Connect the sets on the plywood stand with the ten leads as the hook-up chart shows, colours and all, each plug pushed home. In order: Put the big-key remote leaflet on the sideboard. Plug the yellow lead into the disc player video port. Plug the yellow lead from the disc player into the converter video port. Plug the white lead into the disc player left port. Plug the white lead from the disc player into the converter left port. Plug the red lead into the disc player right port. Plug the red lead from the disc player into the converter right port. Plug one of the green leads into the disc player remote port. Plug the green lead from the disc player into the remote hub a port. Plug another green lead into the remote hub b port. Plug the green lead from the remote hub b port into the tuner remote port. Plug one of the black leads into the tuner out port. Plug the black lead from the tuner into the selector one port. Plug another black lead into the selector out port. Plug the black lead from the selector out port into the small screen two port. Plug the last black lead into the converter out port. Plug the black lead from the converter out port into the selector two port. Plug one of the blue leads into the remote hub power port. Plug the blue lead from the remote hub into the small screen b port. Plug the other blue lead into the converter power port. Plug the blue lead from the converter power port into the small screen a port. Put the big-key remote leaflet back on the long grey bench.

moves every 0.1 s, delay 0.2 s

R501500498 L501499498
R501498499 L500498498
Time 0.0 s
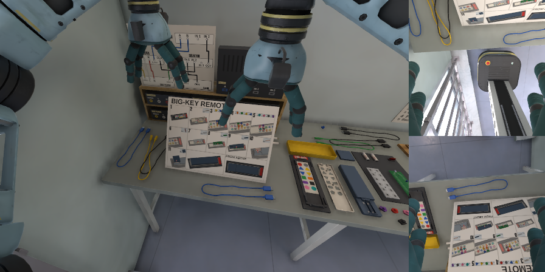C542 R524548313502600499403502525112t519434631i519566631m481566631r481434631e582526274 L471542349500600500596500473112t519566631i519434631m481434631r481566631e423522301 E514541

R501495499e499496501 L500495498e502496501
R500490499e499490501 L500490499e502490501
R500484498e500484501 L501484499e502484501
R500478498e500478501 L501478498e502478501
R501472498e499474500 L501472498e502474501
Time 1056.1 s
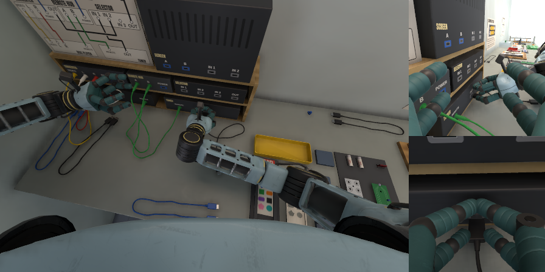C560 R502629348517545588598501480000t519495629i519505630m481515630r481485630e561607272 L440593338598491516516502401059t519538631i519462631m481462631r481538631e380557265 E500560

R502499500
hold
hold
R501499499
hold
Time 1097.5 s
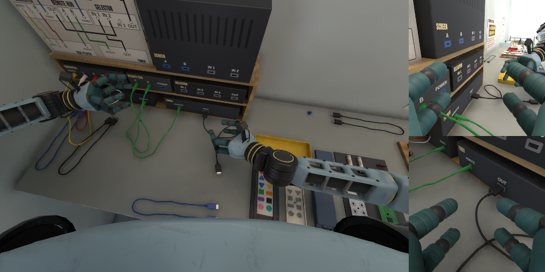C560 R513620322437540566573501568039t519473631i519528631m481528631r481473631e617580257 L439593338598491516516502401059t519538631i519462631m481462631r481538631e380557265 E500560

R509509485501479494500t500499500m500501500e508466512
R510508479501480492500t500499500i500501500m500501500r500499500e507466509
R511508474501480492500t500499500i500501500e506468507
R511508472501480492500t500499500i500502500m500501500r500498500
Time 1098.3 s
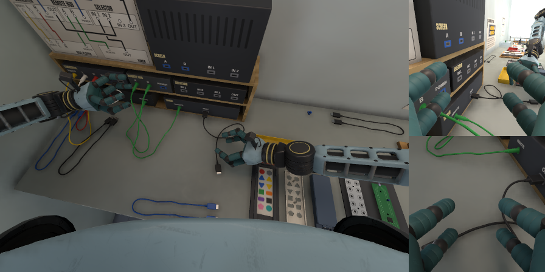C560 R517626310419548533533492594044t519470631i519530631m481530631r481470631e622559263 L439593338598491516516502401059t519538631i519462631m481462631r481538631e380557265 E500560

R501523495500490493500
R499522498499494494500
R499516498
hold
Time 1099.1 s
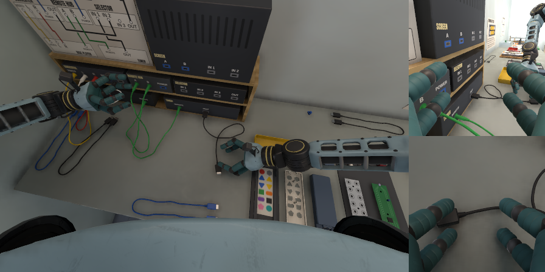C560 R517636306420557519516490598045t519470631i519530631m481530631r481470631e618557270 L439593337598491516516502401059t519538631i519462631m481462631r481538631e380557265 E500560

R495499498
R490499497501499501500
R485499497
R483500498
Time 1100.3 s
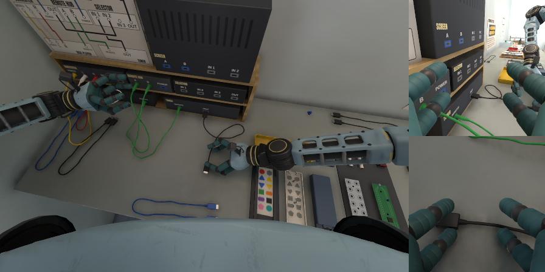C560 R505635306418555517513489599045t519470631i519530631m481530631r481470631e612561278 L439593337598491516516502401059t519538631i519462631m481462631r481538631e380557265 E500560

R483500504500498503500
R486499505
R490499503501499502500
R494499502
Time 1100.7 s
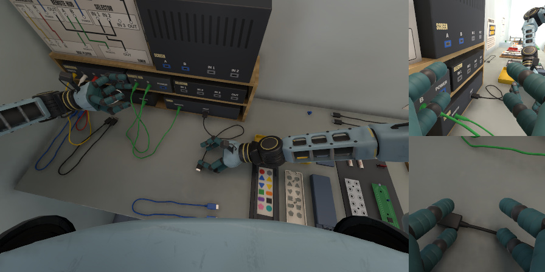C560 R499636308416552515511490599045t519470631i519530631m481530631r481470631e609564281 L439593337598491516516502401059t519538631i519462631m481462631r481538631e380557265 E500560

hold
hold
hold
hold
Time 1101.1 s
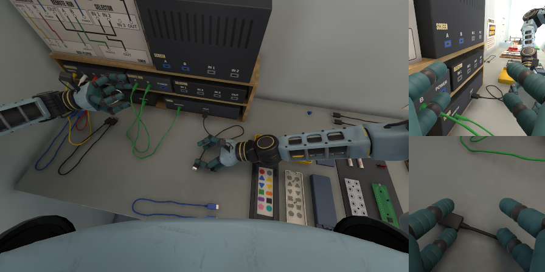C560 R497635309415551514510489599045t519470631i519530631m481530631r481470631e607565282 L439593337598491516516502401059t519538631i519462631m481462631r481538631e380557265 E500560

R498499501500499501500
R496499502i500499500r500501500
R492499504500499502500
R490499506500498503500t500501500m500499500r500502500
R488499507500498503500r500501500
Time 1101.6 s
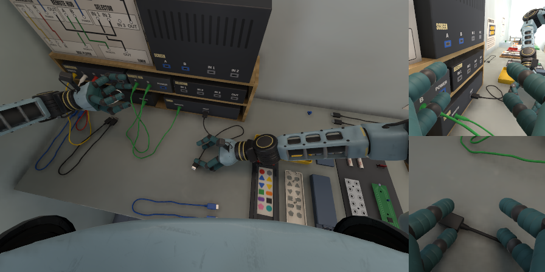C560 R496635310415550514510489599044t519470631i519530631m481530631r481470631e606566283 L439593337598491516516502401059t519538631i519462631m481462631r481538631e380557265 E500560

R488499508501498504500i500499500r500502500
R488500508501498504500r500501500
R488500508501498504500m500499500r500501500
R489499509500498504500t500504499i500494499m500494499r500506499e492515500
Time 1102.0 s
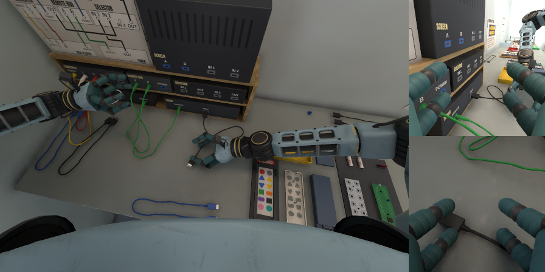C560 R492635312412547512507489599043t519471631i519529631m481529631r481471631e604570284 L440593337598491516516502401059t519538631i519462631m481462631r481538631e380557265 E500560

R490499510500497504500t500508499i500489498m500489498r500512498e492516499
R491500511500497504500t500510498i500485497m500485497r500516496
R493500512500497504500t500499501i500502501m500502501r500498501
R493500513500497505500
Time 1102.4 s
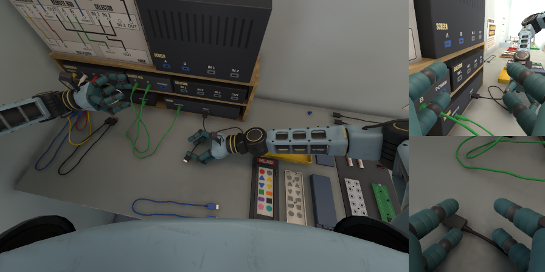C560 R488635315410543509505490599031t519476630i519523630m481523630r481478630e602573284 L440593337598491516516502401059t519538631i519462631m481462631r481538631e380557265 E500560

R493500513499497505500t500495501i500508502m500508502r500491502e491518496
R494500511499498504500t500499500e492517496
R496499509500499503500i500501500m500501500
R498499506500499502500
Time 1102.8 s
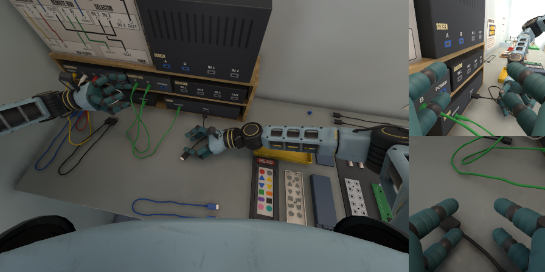C560 R486635319408539505502491600036t519474631i519525631m481525631r481475631e599578283 L439593337598491516516502401059t519538631i519462631m481462631r481538631e380557265 E500560

R500499503
hold
hold
hold
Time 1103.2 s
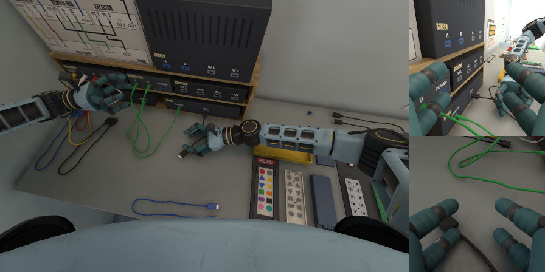C560 R485635321407537504501491600036t519474631i519526631m481526631r481474631e598581283 L440593337598491516516502401059t519538631i519462631m481462631r481538631e380557265 E500560

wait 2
R502500498
R504501496
R504502495499500500500
R504502494e503505494
R503502493
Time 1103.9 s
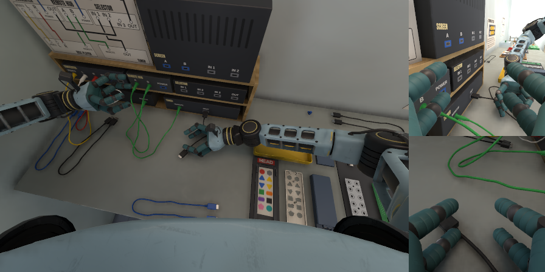C560 R485635321407537504501491600036t519474631i519526631m481526631r481474631e598581282 L440593337598491516516502401059t519538631i519462631m481462631r481538631e380557265 E500560

R502502493
R500501493
R498500492
R497500492500499500500
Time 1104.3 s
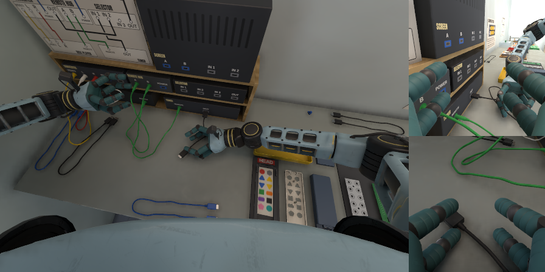C560 R486636319407537504501492600036t519474631i519526631m481526631r481474631e599583280 L440593337598491516516502401059t519538631i519462631m481462631r481538631e380557265 E500560

R497500492
R496499492e498505498
R496499492500499501500e498506497
R495499493e497506497
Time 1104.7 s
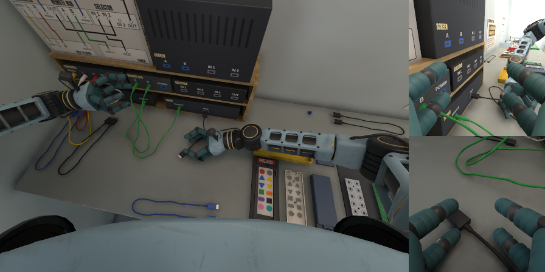C560 R485636317407537503500492600036t519474631i519526631m481526631r481474631e599583280 L440593337598491516516502401059t519538631i519462631m481462631r481538631e380557265 E500560

R495499493500499501500
R495500494500499501500
R495500495500498501500
R495499496
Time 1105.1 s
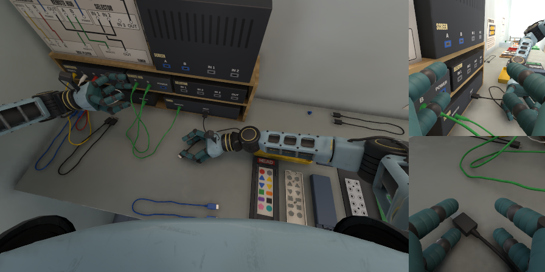C560 R483636315407536503500492600036t519474631i519526631m481526631r481474631e598584280 L439593337598491516516502401059t519538631i519462631m481462631r481538631e380557265 E500560

R494499498
R494499499
R494499501499499500500i500498500m500499500r500502500
R495499503i500499500r500501500
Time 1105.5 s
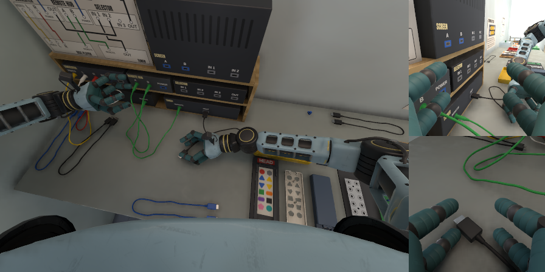C560 R481636314407536501498492600036t519474631i519526631m481526631r481474631e597585280 L440593337598491516516502401059t519538631i519462631m481462631r481538631e380557265 E500560

R495500504
R495500505500499500500i500501500
R495499505
R495499505500499500500
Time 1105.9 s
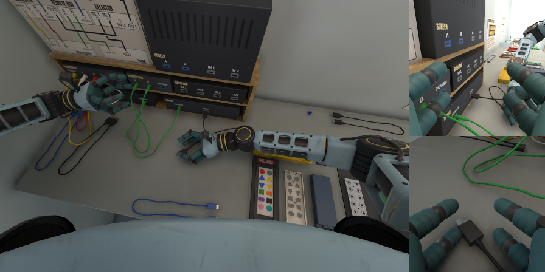C560 R479636315407536500497493600035t519474631i519525631m481525631r481475631e595586281 L440593337598491516516502401059t519538631i519462631m481462631r481538631e380557265 E500560

R495499505
R495499505
R496499505500499500500i500499500m500499500r500501500
R496500505t500501500m500499500r500501500
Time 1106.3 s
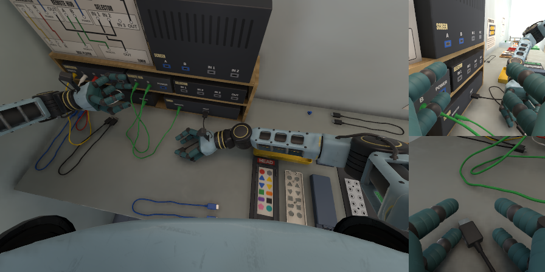C560 R477636316407536499496493600036t519474631i519526631m481525631r481475631e593586283 L440593337598491516516502401059t519538631i519462631m481462631r481538631e380557265 E500560

R496500505m500500501r500500499
R496500505499499500500m500501500r500499500
R497500505t500501500i500498500m500498500r500502500
R497500505i500499500m500500499r500500501
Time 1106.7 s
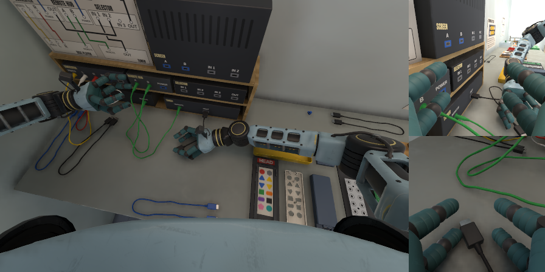C560 R476636318407536498495494600034t519475631i519525631m481525631r481475631e591586284 L440593337598491516516502401059t519538631i519462631m481462631r481538631e380557265 E500560

R497499505500499501500i500501500
R497499505i500501500m500501500
R497499506500499500500
R497499506
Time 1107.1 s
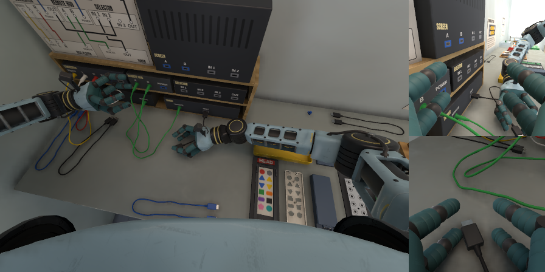C560 R474636320407535496494494600033t519476631i519524631m481524631r481475632e589587285 L440593337598491516516502401059t519538631i519462631m481462631r481538631e380557265 E500560

R497498506
R497498506499499500500i500499500m500499500r500501499
R498499506
R498499506
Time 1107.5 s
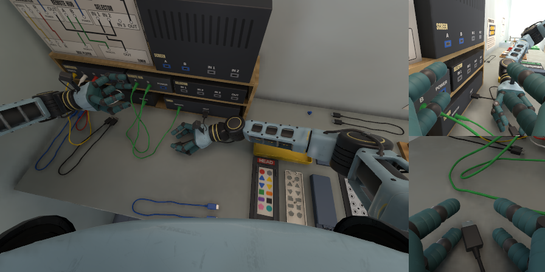C560 R473636322407536495493495600033t519476631i519525631m481525631r481475632e587587286 L440593337598491516516502401059t519538631i519462631m481462631r481538631e380557265 E500560

R497499506500499500500
R497499506
R498499506500499500500
R498500506
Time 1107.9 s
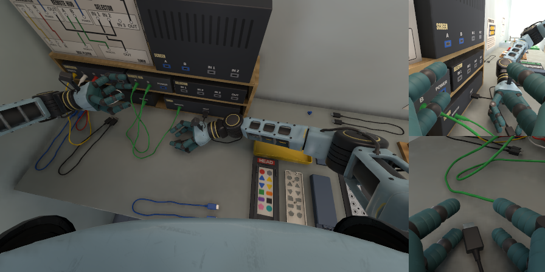C560 R472636325407536494492496600032t519476631i519524631m481524631r481476631e584587287 L440593337598491516516502401059t519538631i519462631m481462631r481538631e380557265 E500560

hold
hold
hold
R501499500
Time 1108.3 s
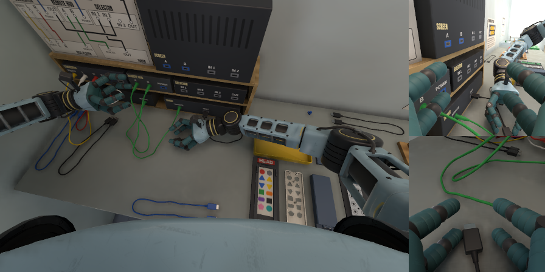C560 R471636326407536493491496599032t519476631i519524631m481524631r481476631e583587287 L440593337598491516516502401059t519538631i519462631m481462631r481538631e380557265 E500560

hold
hold
hold
hold
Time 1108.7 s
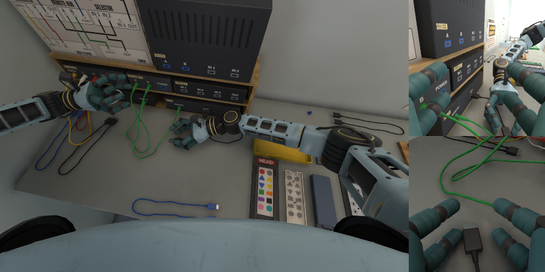C560 R471636327407536493491496600032t519476631i519524631m481524631r481476631e583587288 L440593337598491516516502401059t519538631i519462631m481462631r481538631e380557265 E500560

R502499498499499501500t500503499i500494499m500494499r500505499
R504500498498498501500t500503500i500498500m500497500r500502500
R506500498497497502500t500504500i500494499m500494499r500506499
R508500499497496502500t500502501i500500501m500499501r500501501
R508500499496496502500t500502499i500494499m500495499r500505499
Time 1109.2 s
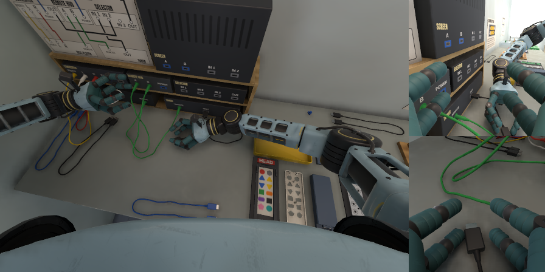C560 R472636327407535492490497599027t519478631i519521631m481521631r481478630e583588287 L440593337598491516516502401059t519538631i519462631m481462631r481538631e380557265 E500560

R507500499497496502500t500500501i500501501m500501501r500499501
R505500499497497501500e496505497
Rt500499501e497504498
Ri500502500
